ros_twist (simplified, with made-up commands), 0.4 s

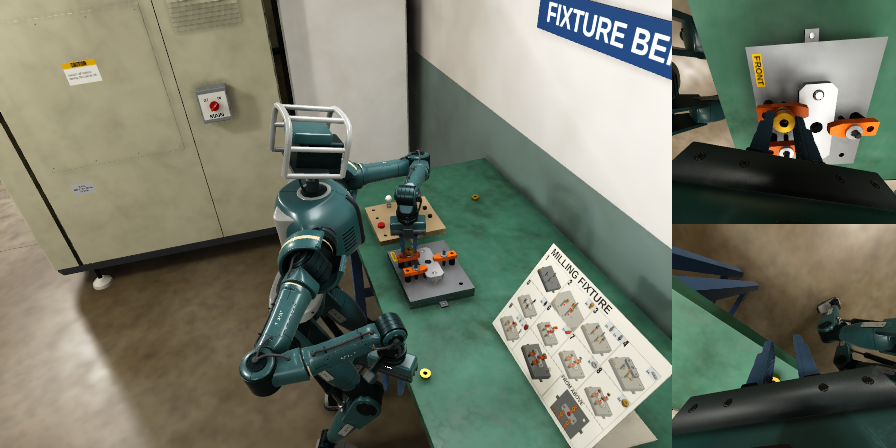R 271 -429 66, -1 0 -100, -95 32 1, 27. L 298 74 106, 1 0 -100, 100 4 1, 27. Base. Camera 344 -1155 1085, -18 80 -57, 98 15 -11

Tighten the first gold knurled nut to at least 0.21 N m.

right_twist: {linear: {x: 0.000, y: 0.000, z: 0.000}, angular: {x: 0.00, y: 0.00, z: 0.00}}
right_gripper: {position: 0.027}
left_twist: {linear: {x: -0.001, y: -0.001, z: -0.001}, angular: {x: -0.01, y: 0.02, z: -0.02}}
left_gripper: {position: 0.041}
cmd_vel: {linear: {x: 0.000, y: 0.000}, angular: {z: 0.000}}
